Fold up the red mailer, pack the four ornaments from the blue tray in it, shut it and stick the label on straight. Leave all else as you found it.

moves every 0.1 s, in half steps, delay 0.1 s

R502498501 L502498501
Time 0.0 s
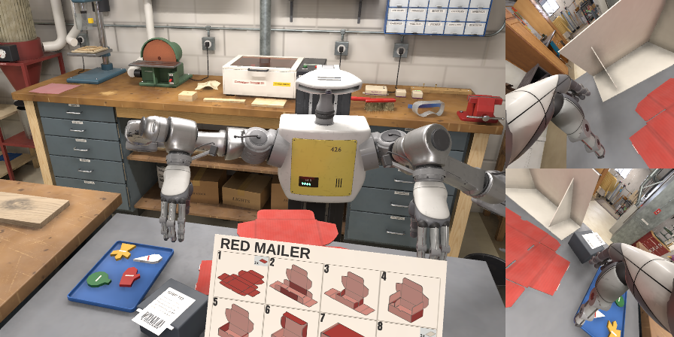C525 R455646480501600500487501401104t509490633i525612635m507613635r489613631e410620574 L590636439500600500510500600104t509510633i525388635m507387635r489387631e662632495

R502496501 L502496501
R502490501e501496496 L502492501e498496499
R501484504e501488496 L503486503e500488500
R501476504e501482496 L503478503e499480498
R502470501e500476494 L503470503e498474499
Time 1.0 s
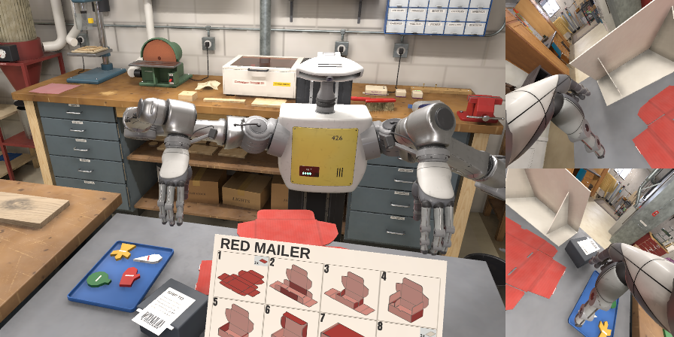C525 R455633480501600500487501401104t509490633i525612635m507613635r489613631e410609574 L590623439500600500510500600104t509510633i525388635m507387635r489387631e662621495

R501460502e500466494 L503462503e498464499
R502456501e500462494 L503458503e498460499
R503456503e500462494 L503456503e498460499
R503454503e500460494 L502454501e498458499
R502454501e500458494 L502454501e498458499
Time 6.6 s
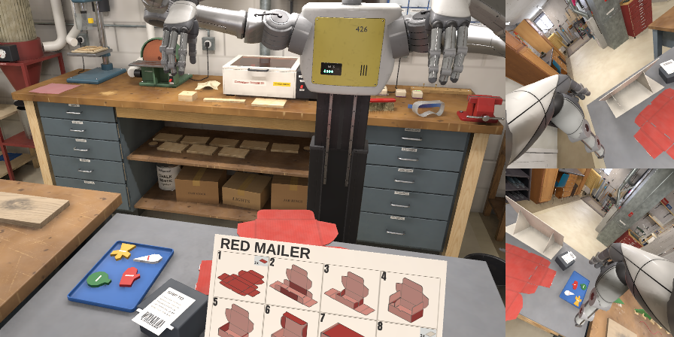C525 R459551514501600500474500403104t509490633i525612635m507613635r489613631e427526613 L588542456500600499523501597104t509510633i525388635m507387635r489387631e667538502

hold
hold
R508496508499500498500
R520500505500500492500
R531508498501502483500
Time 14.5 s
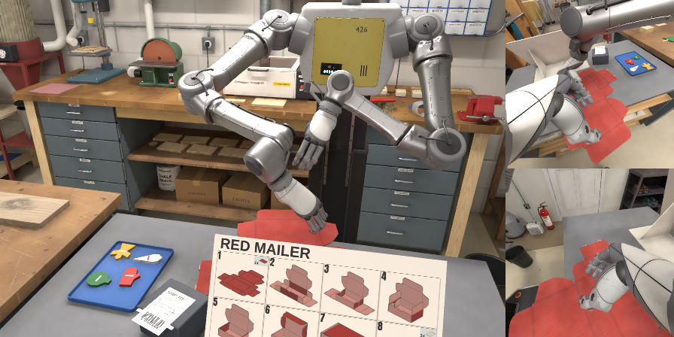C525 R538649493519584552569526432046t513519634i525581636m506580635r489581631e461579553 L532623531462590521521486597055t513485634i525415635m506414635r489414631e633614527

R507512509t501504500i500496500m500496500r500496500 L429556522505502511500t501495500i500505500m500505500r500505500e473522530
R506514507t501504500i500496500m500496500r500496500 L429560520505502511500i500504500m500505500r500505500e469522531
R505514503t501504500i500496500m500496500r500496500 L425562521508502512500t501496500i500504500m500505500r500505500e467522532
R505518503t501504500 L421562522508502512500t501496500i500504500m500505500r500505500e462520534
R503522503 L423560522506502513500t501496500i500504500m500505500r500504500e460516534
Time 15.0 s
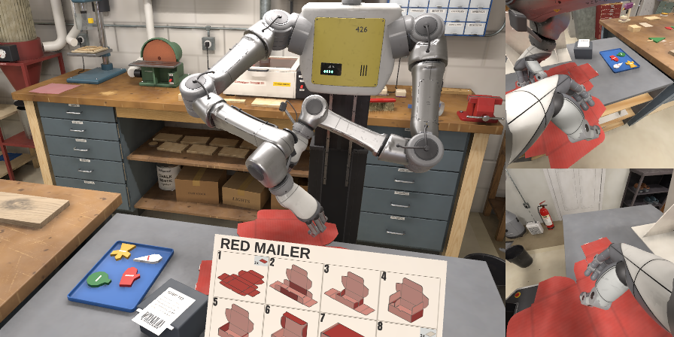C525 R539653494519584552569526432033t514525634i524574636m506574635r489574631e462581554 L510640538455585528525482595040t514479634i525422635m506423635r489423631e623620536

R503528503i500498500 L435562520505502511500t501496500i500504500r500503500e465514532
R502534501500500500500t500508498i500494498m500497499 L453562517504500507500t501496500e475514530
R502534501t500501500i501500500m501500500 L475562509t501496500e489514526
R502530501t500502500i500499500m500499500 L492560502t500497500i500502500m500502500e502514520
R502518501t500506499i500497500m500498500 L502538499t501491498i500506499m500504499e505508511
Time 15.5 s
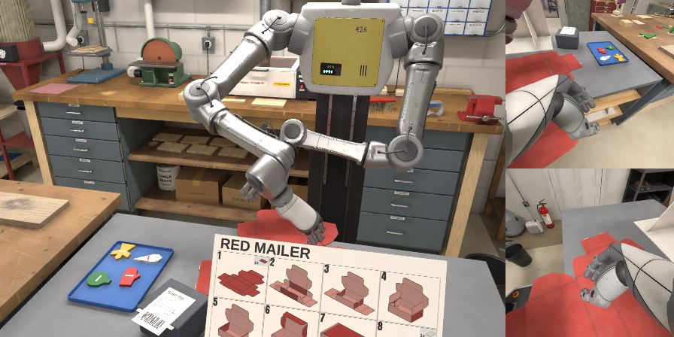C525 R539662494519583552569526432023t516531633i525569634m506571635r489573631e464585554 L494657544450580533528479594029t515473634i525428635m506427635r489427631e615625545

Rt500498500i500501500m500501500 L504514499501500502500t500499500i501500500m501500500
Rt499497501i500503500 Li500498500m500498500
hold
hold
hold
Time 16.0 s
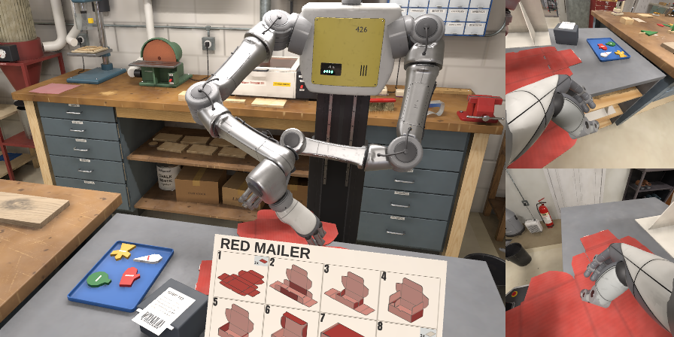C525 R539664494519583552569526432027t515529634i525571635m507572635r489573631e465587554 L494662544449580533528479594026t515470634i525428635m506428635r489427631e615626546

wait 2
R504496501 L505498503
L505496503
hold
L502498501
hold
R503502503 L502502501
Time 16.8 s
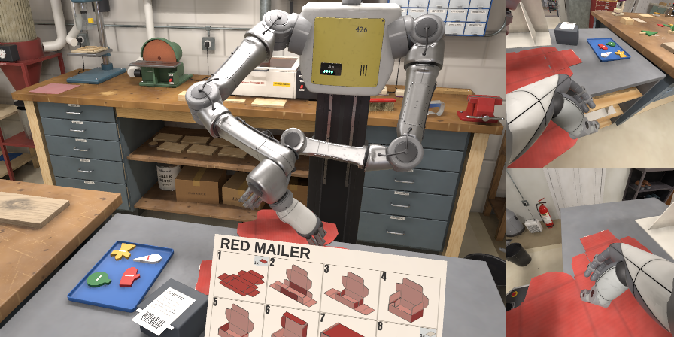C525 R540664494519583552569526432027t515529634i525572635m507572635r489573631e465586554 L494662544449580533528479594026t515470634i525428635m506428635r489427631e616626546

R504520507 L505522503
R507540509 L507544504
R506540507 L507548502
R501528504 L506538500e504506507
R501514502 L518520503e515504500
